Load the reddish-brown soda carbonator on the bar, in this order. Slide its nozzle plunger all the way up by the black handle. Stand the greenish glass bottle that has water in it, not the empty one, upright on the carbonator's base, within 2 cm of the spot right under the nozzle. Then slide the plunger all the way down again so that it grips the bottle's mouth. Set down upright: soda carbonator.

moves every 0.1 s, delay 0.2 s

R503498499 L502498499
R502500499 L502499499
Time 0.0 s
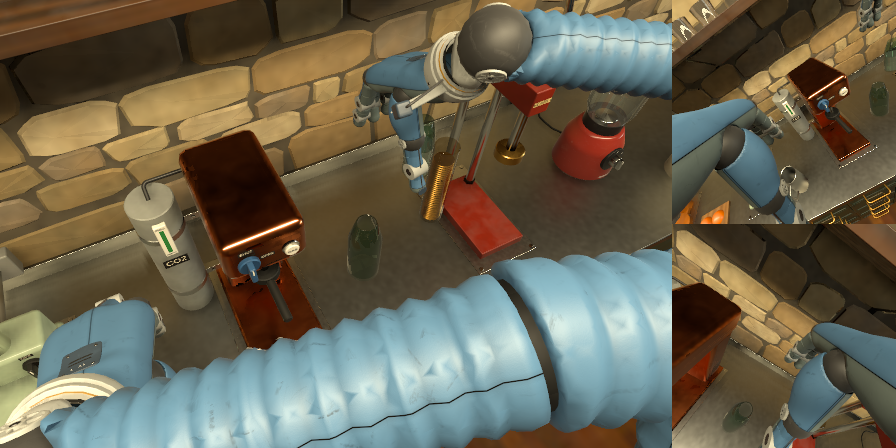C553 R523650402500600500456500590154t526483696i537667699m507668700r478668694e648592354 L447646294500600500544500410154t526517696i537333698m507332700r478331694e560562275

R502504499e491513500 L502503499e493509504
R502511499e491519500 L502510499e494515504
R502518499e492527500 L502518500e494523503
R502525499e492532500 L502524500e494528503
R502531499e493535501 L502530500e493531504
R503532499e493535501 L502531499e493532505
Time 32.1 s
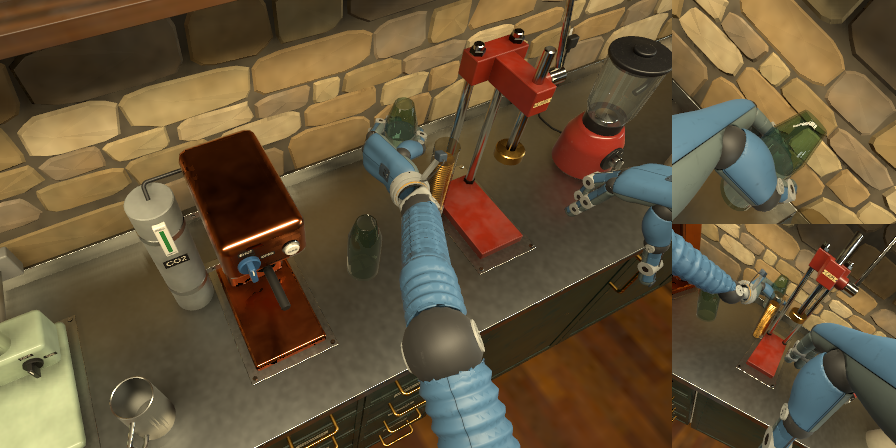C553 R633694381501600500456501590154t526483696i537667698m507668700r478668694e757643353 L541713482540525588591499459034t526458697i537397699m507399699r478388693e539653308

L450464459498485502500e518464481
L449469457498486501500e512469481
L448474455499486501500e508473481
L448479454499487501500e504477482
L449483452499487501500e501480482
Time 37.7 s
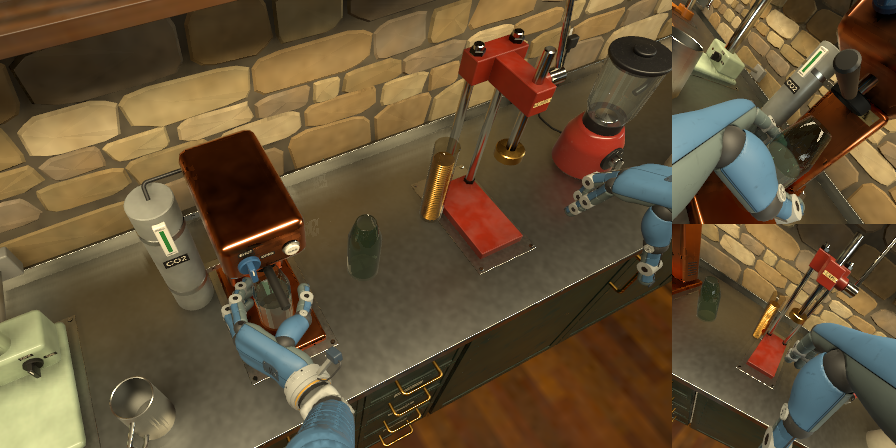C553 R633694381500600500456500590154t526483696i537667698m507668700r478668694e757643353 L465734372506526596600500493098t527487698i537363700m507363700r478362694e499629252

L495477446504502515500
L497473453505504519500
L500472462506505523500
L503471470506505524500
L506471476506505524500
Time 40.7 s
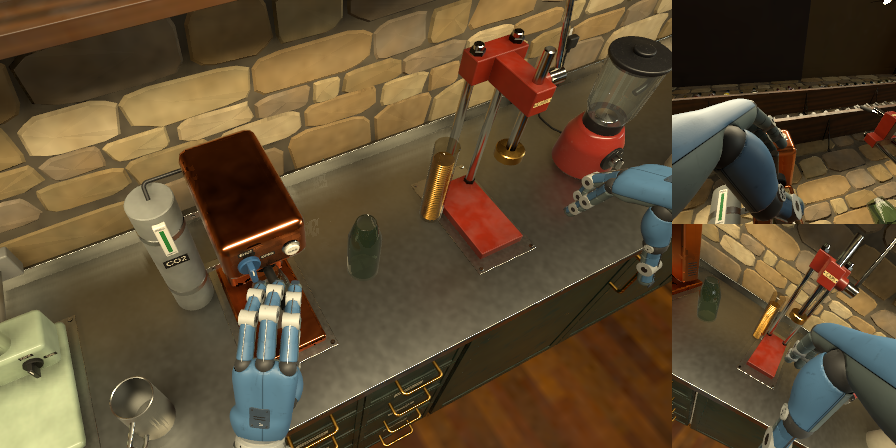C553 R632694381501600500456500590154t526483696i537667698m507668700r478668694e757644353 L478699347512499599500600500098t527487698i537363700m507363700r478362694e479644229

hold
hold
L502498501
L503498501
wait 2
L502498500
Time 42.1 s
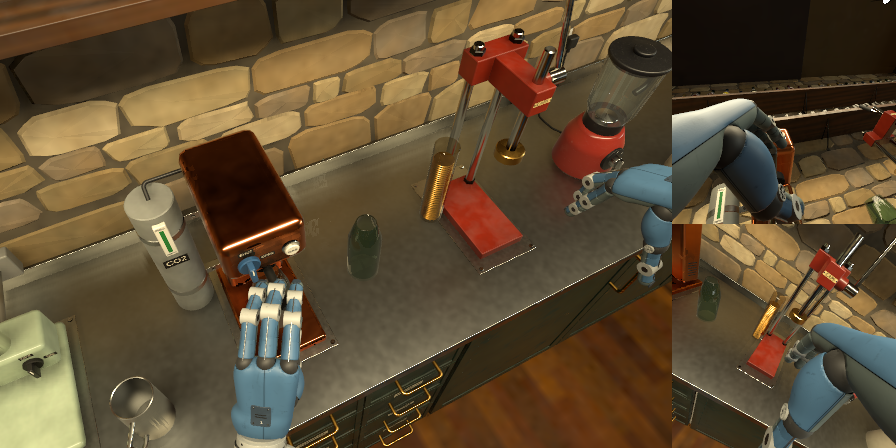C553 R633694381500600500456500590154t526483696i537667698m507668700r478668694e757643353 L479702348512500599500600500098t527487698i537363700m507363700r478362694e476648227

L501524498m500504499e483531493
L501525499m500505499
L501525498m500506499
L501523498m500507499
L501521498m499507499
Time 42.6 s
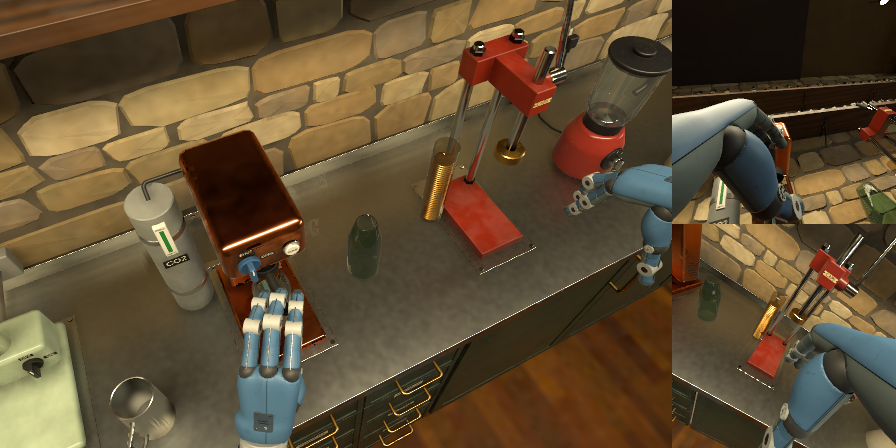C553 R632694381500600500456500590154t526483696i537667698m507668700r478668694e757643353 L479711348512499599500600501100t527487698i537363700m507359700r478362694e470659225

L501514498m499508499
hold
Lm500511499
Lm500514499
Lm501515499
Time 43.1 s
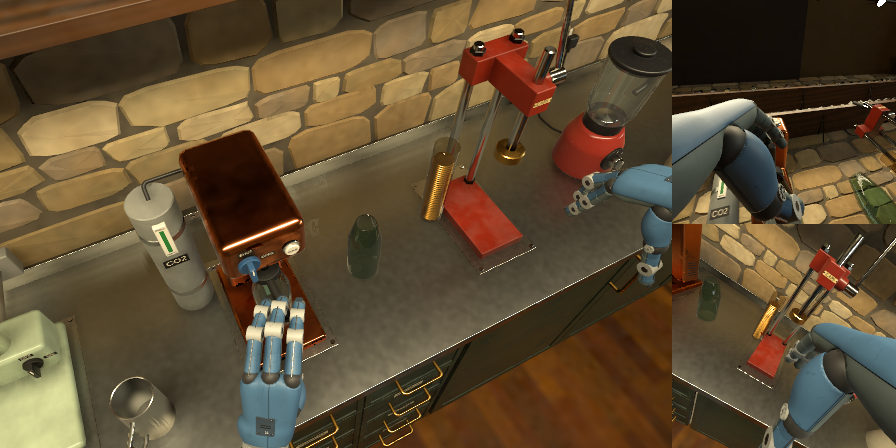C553 R633694381501600500456500590154t526483696i537667698m507668700r478668694e757643353 L479716348512499599500600501102t526487698i537363700m506356700r478362694e468662227

Lm501516498
L500502499m501517498
L500493499m501519498
L500484496m500520498
L499478485m500519497
L498477470m500515497
L496481452
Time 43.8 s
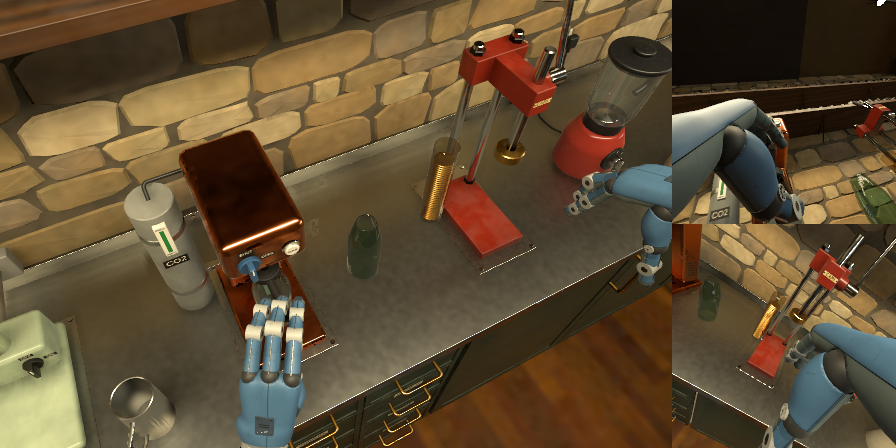C553 R632694381501600500456500590154t526483696i537667698m507668700r478668694e757643353 L478714348512500599500600500097t526487698i537363700m507366700r478362694e470659225

L496485442m500500501
L496489442m500489502
L497492447m500487502
L498494458m500490501
L498495469
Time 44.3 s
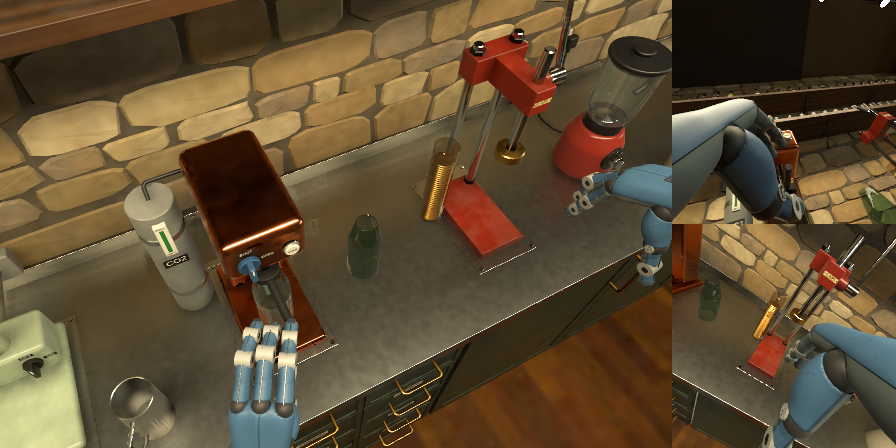C553 R632694381501600500456500590154t526483696i537667698m507668700r478668694e757643353 L476708329511501599500600499094t526487698i537363700m507370699r478362694e473651210

L499496481
hold
hold
hold
hold
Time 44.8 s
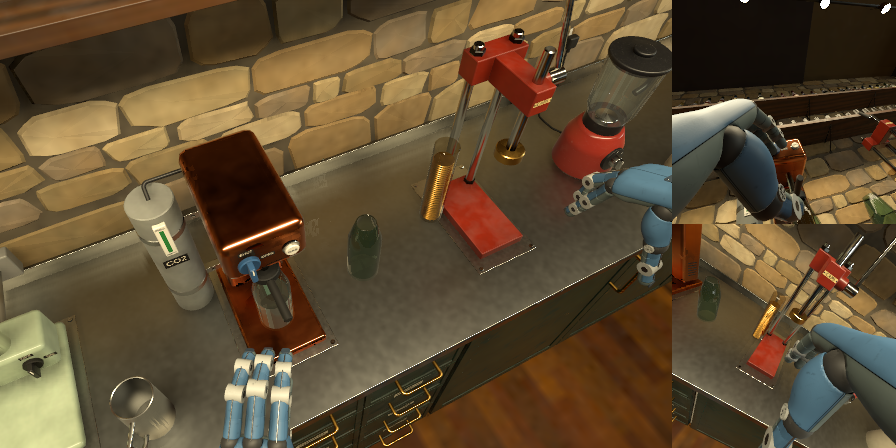C553 R632694381501600500456500590154t526483696i537667698m507668700r478668694e757643353 L475707319512500599500600500098t527487698i537363700m507364699r478362694e475649207

hold
L502498499
hold
hold
L502499499
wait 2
L502498499
hold
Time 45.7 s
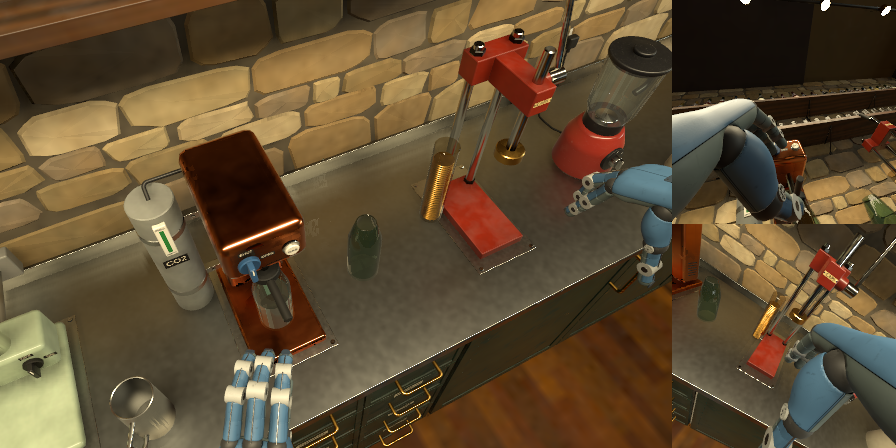C553 R632694381501600500456500590154t526483696i537667698m507668700r478668694e757643353 L475707319512500599500600500098t527487698i537363700m507364699r478362694e474649207

hold
hold
hold
hold
hold
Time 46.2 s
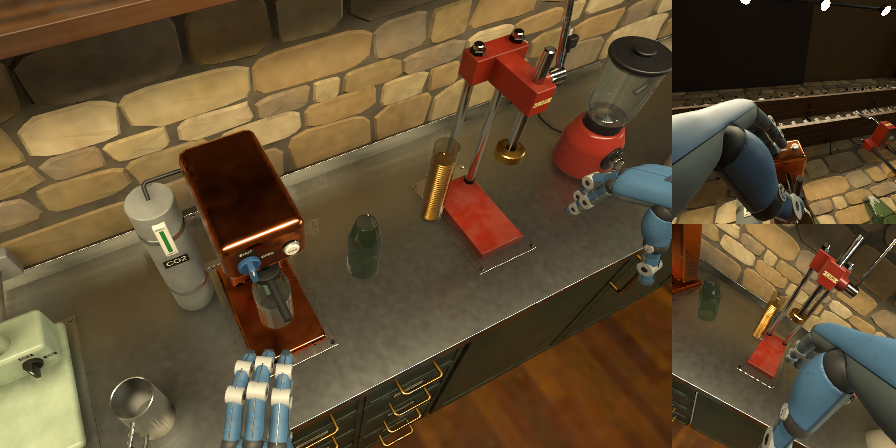C553 R632694381501600500456500590154t526483696i537667698m507668700r478668694e757643353 L475707319512500599500600500098t527487698i537363700m507364699r478362694e475649207

hold
hold
hold
hold
hold
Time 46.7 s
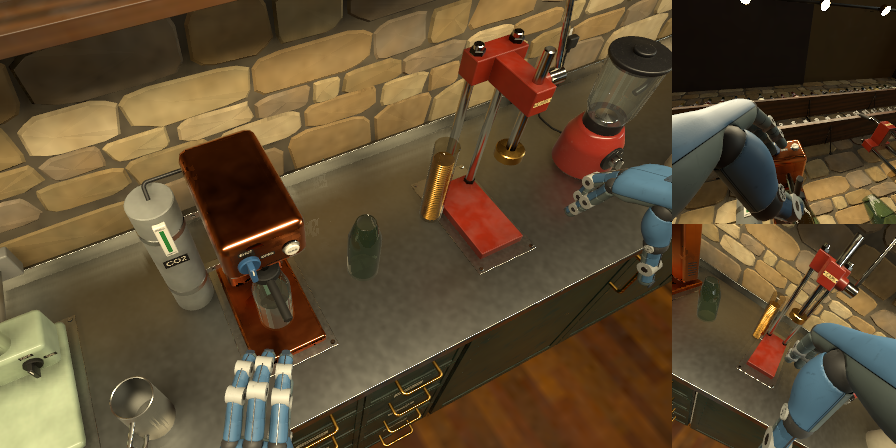C553 R632694381501600500456500590154t526483696i537667698m507668700r478668694e757643353 L475707319512500599500600500098t527487698i537363700m507364699r478362694e475649207

done
